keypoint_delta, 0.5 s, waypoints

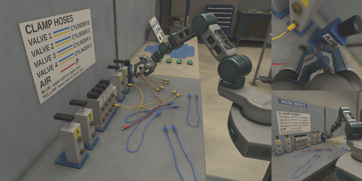R 12 529 1236, -64 74 18, 27 1 96, 2, tips 0 -12 158, 21 0 157, 0 10 157, 23 0 99. Base. Camera 606, 0 46 89, 100 1 0

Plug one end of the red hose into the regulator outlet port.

R506500498499498507497498498t500509495i499500500m500487492r500500500 B500500501
